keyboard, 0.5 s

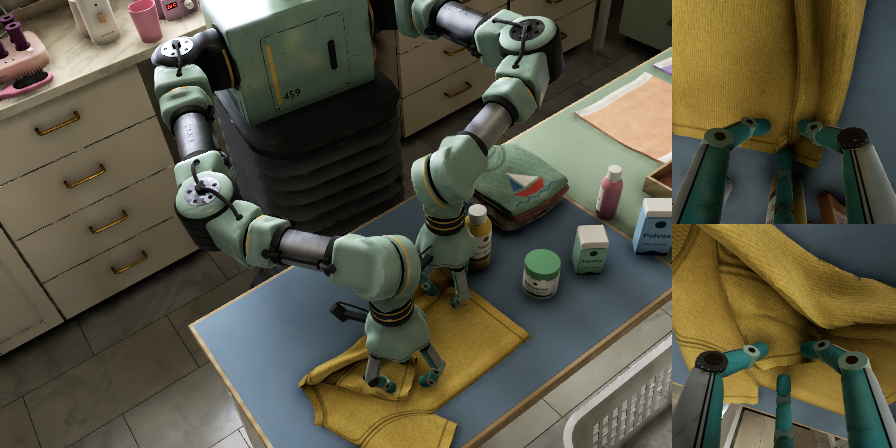R -2 864 547, 6 100 -4, 82 -3 57, 42, tips 0 -29 147, 26 15 147, -25 14 146. L 81 864 703, 2 100 -4, -98 3 18, 36, tips 0 26 147, 23 -13 147, -23 -13 146. Base. Camera 1704, -9 70 71, 99 12 0

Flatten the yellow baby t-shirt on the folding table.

R> a1 w1 x42 thumb 0 23 -9 index -28 -16 -13 middle 27 -14 -13 L> x36 thumb 0 -21 -9 index -25 14 -13 middle 25 14 -13
